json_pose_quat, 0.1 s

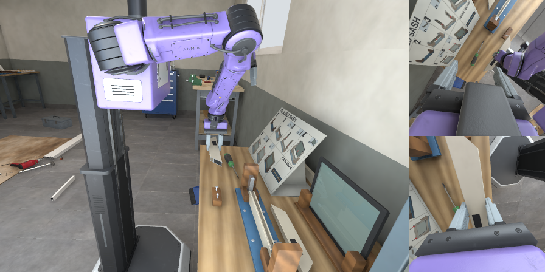R 334 42 133, 0 1 -100, -100 -4 0, 39. L 448 120 404, 12 -24 -96, -90 -44 0, 85. Base. Camera 274 -750 496, 2 93 -37, 100 0 5
{"right": {"position": [0.334, 0.042, 0.133], "rotation": [0.004, -0.721, 0.693, 0.001], "gripper": 0.039}, "left": {"position": [0.448, 0.120, 0.404], "rotation": [0.072, 0.839, -0.526, 0.116], "gripper": 0.085}, "base": [0.000, 0.000, 0.000]}

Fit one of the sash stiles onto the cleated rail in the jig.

{"right": {"position": [0.334, 0.011, 0.188], "rotation": [0.001, -0.722, 0.692, 0.000], "gripper": 0.030}, "left": {"position": [0.448, 0.139, 0.404], "rotation": [0.071, 0.839, -0.527, 0.114]}}
